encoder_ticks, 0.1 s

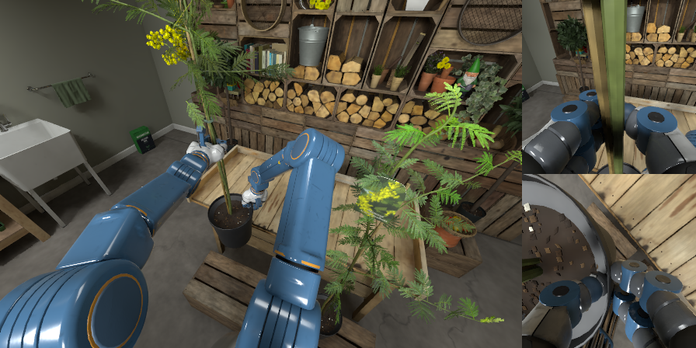R joints 84 39 33 97 139 -25 -76, 324 -603 1077, 27 -5 -96, -69 -70 -16, 0, tips 0 -11 115, 16 10 116, -15 9 120. L joints -56 69 2 60 136 17 -60, 409 -525 1420, 29 -95 -13, -96 -29 2, 0, tips 0 8 113, 11 -8 119, -19 -10 120. Torso joints 427. Camera 21 -80 1770, 34 -68 -65, -90 -44 0
3005,2495,2424,3148,3631,1761,1186,0,0,-11,115,16,10,116,-15,9,120,1407,2836,2075,2735,3591,2239,1361,0,0,8,113,11,-8,119,-19,-10,120,427

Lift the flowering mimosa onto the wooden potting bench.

3047,2479,2439,3126,3650,1753,1140,0,0,-2,110,13,-5,104,-11,-7,109,1380,2849,2068,2712,3637,2264,1350,0,1,-3,105,16,6,111,-15,6,112,427
